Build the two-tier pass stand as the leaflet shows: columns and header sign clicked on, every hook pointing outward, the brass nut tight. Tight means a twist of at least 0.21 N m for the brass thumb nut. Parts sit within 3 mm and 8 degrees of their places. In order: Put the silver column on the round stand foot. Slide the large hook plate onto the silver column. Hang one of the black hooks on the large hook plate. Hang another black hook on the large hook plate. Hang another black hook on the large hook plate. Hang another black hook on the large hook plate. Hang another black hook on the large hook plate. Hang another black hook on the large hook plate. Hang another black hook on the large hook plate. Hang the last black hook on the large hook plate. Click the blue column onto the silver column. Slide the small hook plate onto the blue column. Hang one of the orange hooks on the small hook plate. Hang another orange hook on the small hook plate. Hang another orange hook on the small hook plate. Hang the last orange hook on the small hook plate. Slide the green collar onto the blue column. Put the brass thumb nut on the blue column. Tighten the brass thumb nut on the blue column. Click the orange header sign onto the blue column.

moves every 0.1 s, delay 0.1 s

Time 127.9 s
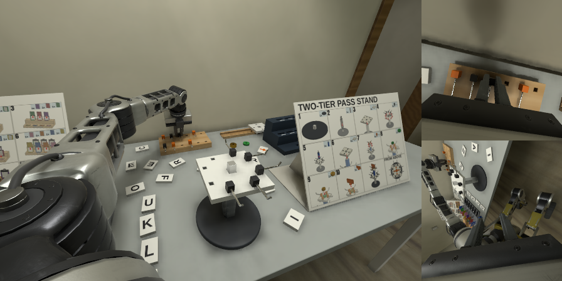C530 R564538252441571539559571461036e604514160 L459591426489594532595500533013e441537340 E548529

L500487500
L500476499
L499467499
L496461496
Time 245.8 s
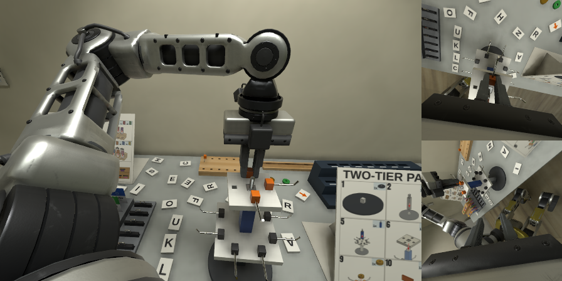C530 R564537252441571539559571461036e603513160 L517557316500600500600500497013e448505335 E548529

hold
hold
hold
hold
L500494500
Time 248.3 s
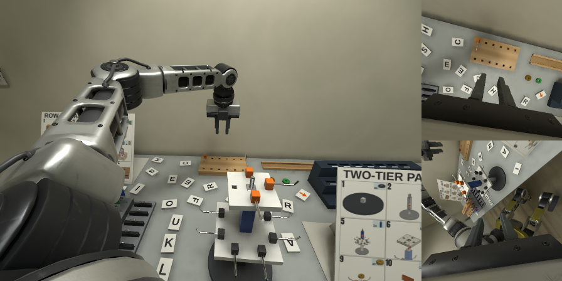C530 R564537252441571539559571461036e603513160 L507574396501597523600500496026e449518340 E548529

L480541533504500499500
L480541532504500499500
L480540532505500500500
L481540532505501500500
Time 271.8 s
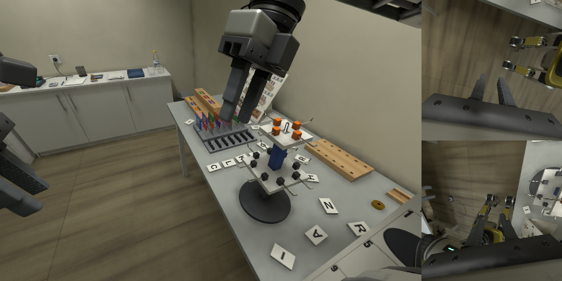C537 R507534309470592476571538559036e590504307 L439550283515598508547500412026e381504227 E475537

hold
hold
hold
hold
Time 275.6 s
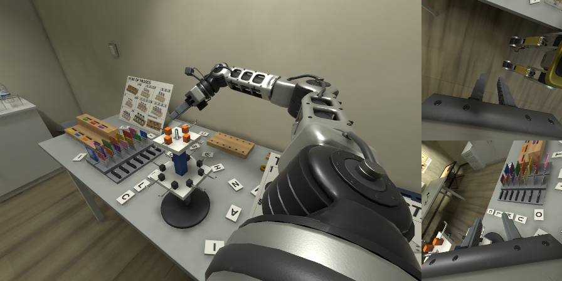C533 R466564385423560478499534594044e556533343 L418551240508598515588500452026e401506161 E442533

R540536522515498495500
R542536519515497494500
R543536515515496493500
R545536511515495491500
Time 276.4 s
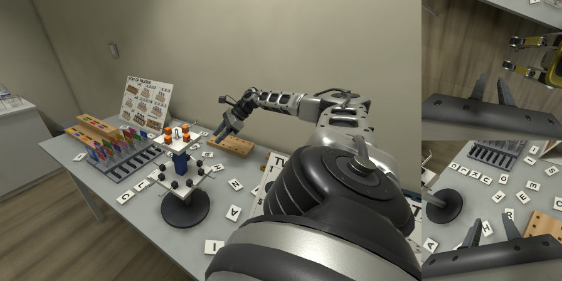C533 R504594397440580499487492599044e570538335 L418551240509598515588500452026e401506161 E442533

R552529493511487486500
R553527490510486485500
R553524487508484484500
R554521484507482484500e515502485
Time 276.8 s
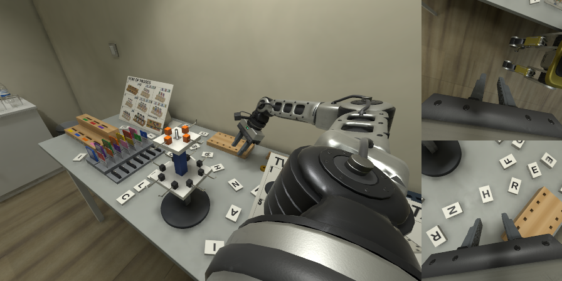C533 R527607393458591502464481591044e577539329 L418551240508598515588500452026e401506161 E442533

R554518482506480484500e516501482
R554516480505479483500e515498482
R554513478503479483500e514494482
R551511478502479484500e513492482
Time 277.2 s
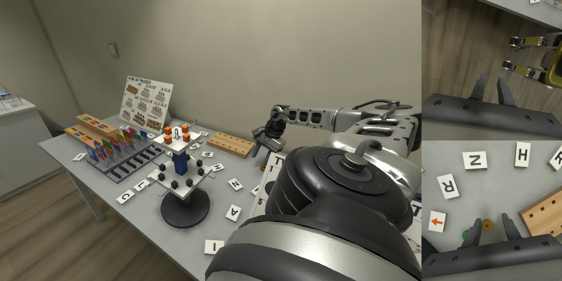C533 R551614385481598501434486574044e584539321 L418551240508598515588500452026e401506161 E442533

R542512481501482486500e509493487
R530513486500486490500e505497493
R517513492499492494500e501499498
R507511497e499502502
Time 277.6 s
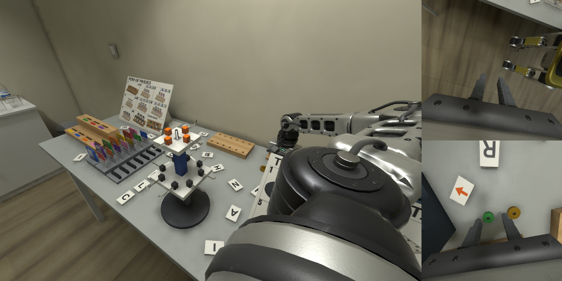C533 R567620378499600500417499555044e588537315 L418552240508598515588500452026e401506161 E442533

R501506500
R500502500
hold
hold
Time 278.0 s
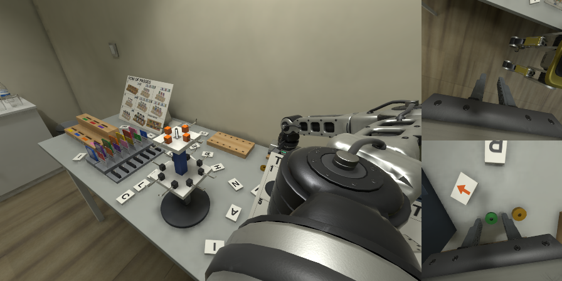C533 R568621378500600500416500555044e588537316 L418551240508598515588500452026e401506161 E442533

hold
R501502501
R502504502
R502507502
R502509501
R502509501
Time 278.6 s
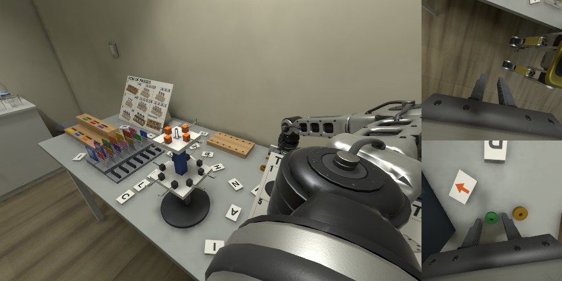C533 R569623378500600500416500555044e587537316 L418551240508598515588500452026e401506161 E442533

R502508501
hold
R500501500
hold
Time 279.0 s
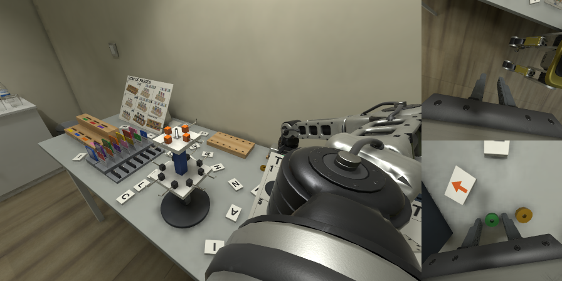C533 R569626379500600500416500555044e587538318 L418551240508598515588500452026e401506161 E442533

hold
R500500500500500500460
R500500500500500500460
R500500500500500500471
hold
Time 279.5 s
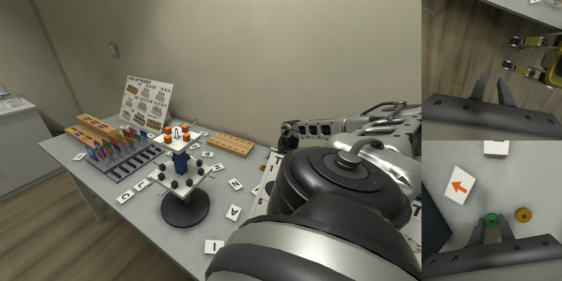C533 R569626379500600500416500555029e587538318 L418551240508598515588500452026e401506161 E442533

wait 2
R500494500
R500487499
R497476496500504500500
R492466493500509500500e509492486
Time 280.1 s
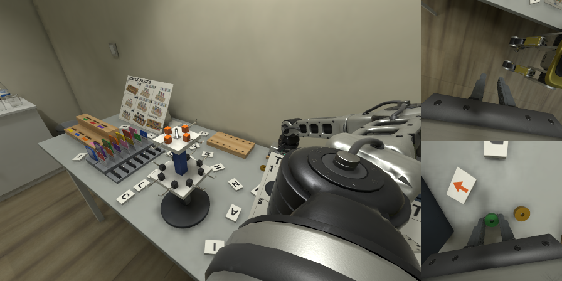C533 R569624379500600500416500555029e587537317 L418551240508598515588500452026e401506161 E442533

R485459488500515500500e510491483 Le500498500
R480455484500521500500e509490482
R477453480500524500500e508488483
R475453479499526500500e507489485
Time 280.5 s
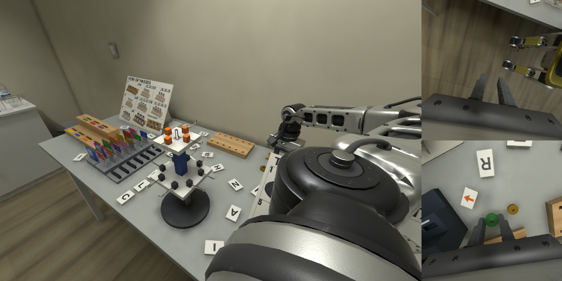C533 R563607374500600501430500571029e591533310 L418552240508599515588500452026e401506161 E442533

R475453478499527500500e504491490
R475453479499527501500e503492492
R475453479499526501500e501493496
R474453478499526500500e499494501
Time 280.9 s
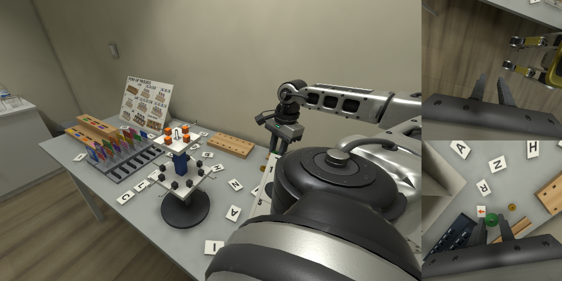C533 R553587365500600501463499593029e594529305 L418552240508599515588500452026e401506161 E442533

R474453478499527500500e498491503
R474453479500527501500e496479502
R475453479499527501500e493467501
R474453478499526500500e491465502
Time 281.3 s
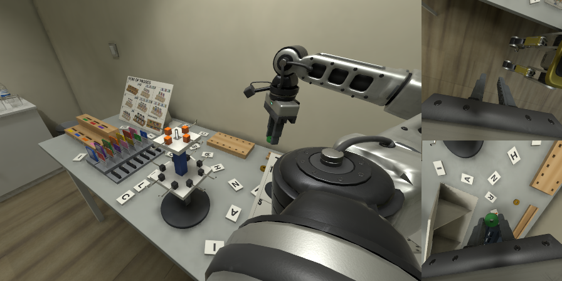C533 R542566355500600501501499600029e593523305 L418551240508599515588500452026e401506161 E442533

R472454479499526500500e489464502
R470458481499527501500e486466504
R464469485499527501500
R456481489500527501500
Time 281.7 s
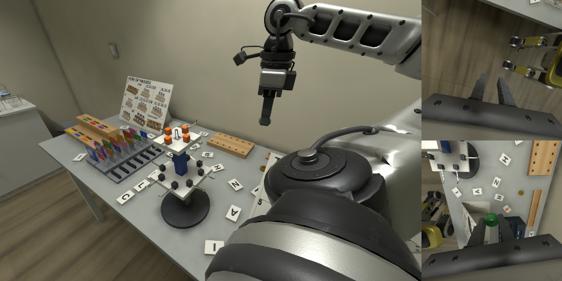C533 R531546347501600501540499592029e588508306 L418551240508599515588500452026e401506161 E442533

R448492494500527501500
R443499497499526501500
R441503498499526502500e459473525
R441504498500527502500e456473520
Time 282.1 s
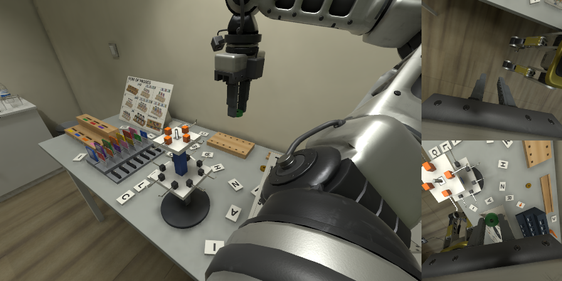C533 R510541343502600501572498569029e575498316 L418551240508599515588500452026e401506161 E442533

R442503498500527502500e452472515
R444504499500526502500e450472509
R453509499500521502500e457481508
R465513499500515502500e470496512
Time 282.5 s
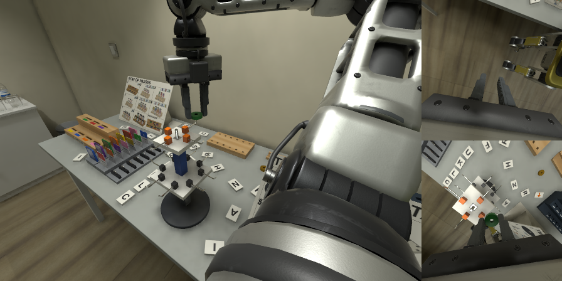C533 R486543342501600501593499537029e555485322 L418551240508599515588500452026e401506161 E442533

R480514500500509502500e484503511
R492512500e494504506
R498506500
hold
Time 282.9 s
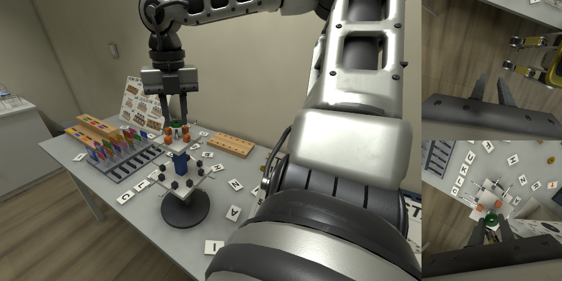C533 R476548342500600501597500523029e546484326 L418552240508599515588500452026e401506161 E442533

hold
hold
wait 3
R499501500499502500500
R499502500
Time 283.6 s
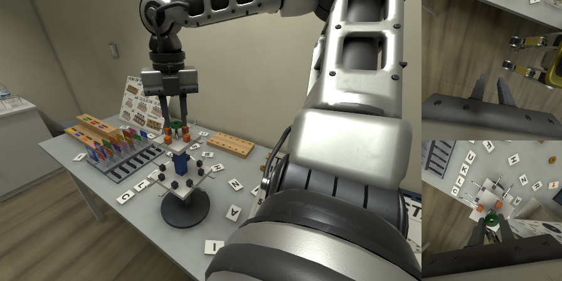C533 R476548342500600501597500522029e546484326 L418551240508598515588500452026e401506161 E442533

R500504500
R500506500
R500508500
R500508500
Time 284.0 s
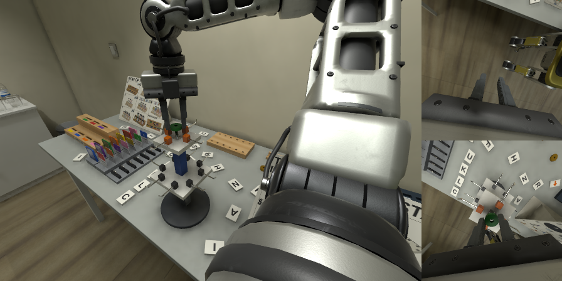C533 R476550342500600500598500521029e546484326 L418551240508598515588500452026e401506161 E442533

hold
hold
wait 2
R500504500
R500508500
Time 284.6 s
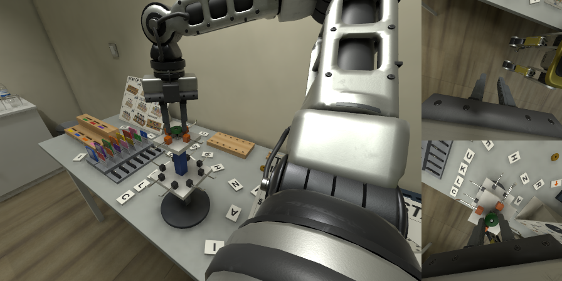C533 R476552342500600500598500521029e545485327 L418551240508598515588500452026e401506161 E442533

R500511500
R500510500
R500507500
R500504500
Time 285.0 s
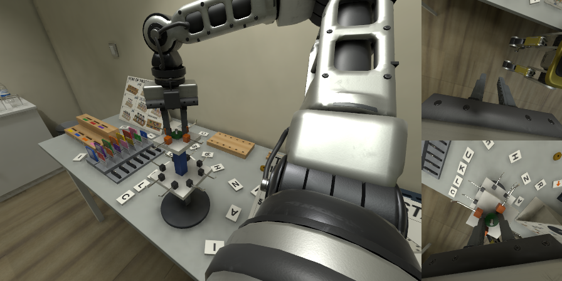C533 R476556342500600500598500521029e545486328 L418551240508598515588500452026e401506161 E442533

R500502500
hold
hold
R500501500500501500515
R500501500500501500507
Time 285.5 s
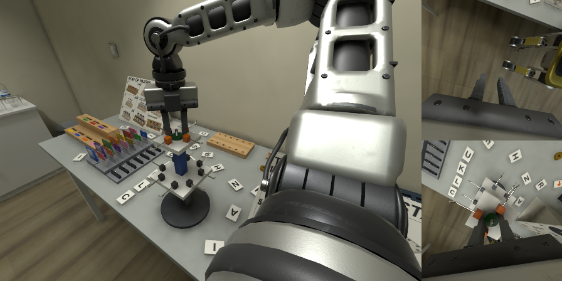C533 R476557342500600500598500521029e545486328 L418551240508598515588500452026e401506161 E442533

hold
hold
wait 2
R500494500500500500510
R501487500500499500500
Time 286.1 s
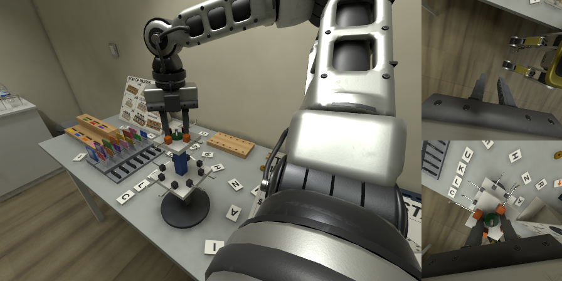C533 R476557342500600500598500520036e545486328 L418551240508598515588500452026e401506161 E442533

R506479500501498501500
R513474500501497502500
R527475500502493504500
R539480502503490506500
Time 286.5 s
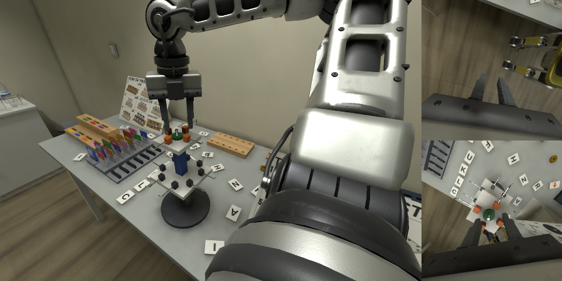C533 R478549342498600501597502523046e550485326 L418551240508598515588500452026e401506161 E442533

R545490507504488506500e552529487
R547501513504487504500e546525481
R546512520504486502500e539525481
R544520526503486501500e531524483
